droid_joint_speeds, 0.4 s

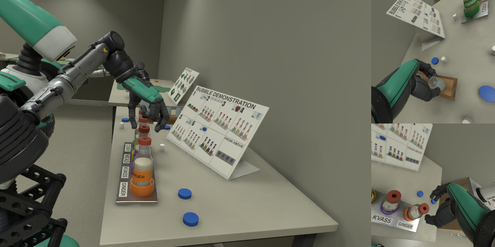R joints 123 67 -70 131 82 -102 70, 452 -209 1017, 0 0 -100, 98 -19 0, 47, tips 15 15 124, 24 78 125, 6 78 125, -10 40 66, -21 39 59. L joints 92 81 -62 73 115 -82 -58, 532 497 897, 0 0 -100, -64 77 0, 26, tips 15 -26 124, 25 -66 125, 7 -66 125, -10 -40 61, -21 -40 54. Torso joints 129. Base. Camera 385 -835 1231, 26 92 -30, 96 -24 12

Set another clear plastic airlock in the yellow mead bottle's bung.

[0.01, -0.01, 0.01, 0.00, 0.01, -0.01, 0.00, 0.50, 0.000, 0.000, 0.000, 0.000, 0.000, 0.000, 0.000, 0.000, 0.000, 0.000, 0.000, 0.000, 0.000, 0.000, 0.000, 0.42, -0.04, -0.27, -0.07, 0.00, -0.13, 0.05, 0.89, 0.000, 0.000, 0.000, 0.000, 0.000, 0.000, 0.000, 0.000, 0.000, 0.000, -0.002, -0.009, -0.002, -0.002, -0.007, -0.003, 0.000, 0.000, 0.000]
